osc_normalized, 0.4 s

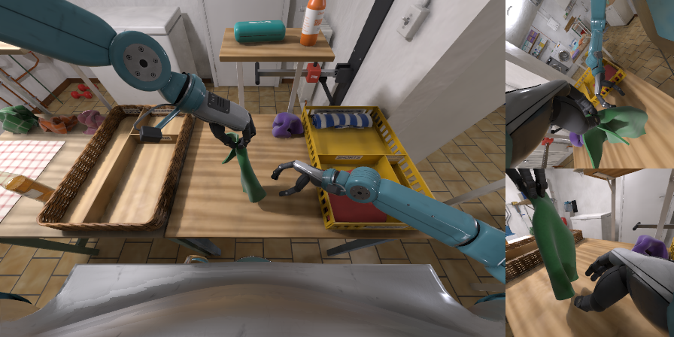R 373 -84 105, -20 73 -66, 96 29 3, 45, tips 15 17 125, 21 77 125, 4 77 125. L 393 38 276, 15 -7 -99, -3 100 -7, 2, tips 17 -39 123, 20 -55 124, 4 -57 124. Base. Head 0 57. Camera 127 0 581, 54 0 -84, 0 -100 0

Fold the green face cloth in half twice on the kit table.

[-0.010, 0.038, -0.014, 0.231, 0.181, -0.091, 0.01, 0.000, -0.006, 0.000, 0.000, 0.000, 0.000, 0.000, 0.006, 0.000, 0.000, 0.000, 0.000, 0.000, 0.000, 0.000, 1.00, 0.000, 0.000, 0.000, 0.000, 0.000, 0.000, 0.000, 0.000, 0.000, 0.000, 0.000, 0.000, 0.000, 0.000]
